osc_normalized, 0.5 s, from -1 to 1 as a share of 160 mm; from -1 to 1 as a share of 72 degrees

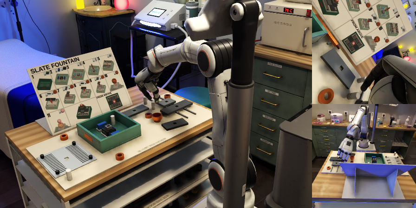R 668 -213 68, 3 -37 -93, 100 2 2, 12, tips 21 43 176, 22 90 178, 9 62 106, -14 57 94, -31 55 84. Base. Camera -448 727 740, 68 -59 -43, -67 -74 -5

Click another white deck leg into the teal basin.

[0.008, 0.003, -0.107, -0.003, 0.001, -0.004, 0.80, -0.001, 0.010, 0.000, 0.001, -0.013, 0.004, 0.000, 0.000, 0.000, 0.000, 0.000, 0.000, 0.000, 0.000, 0.000, 0.000, 0.000, 0.000]
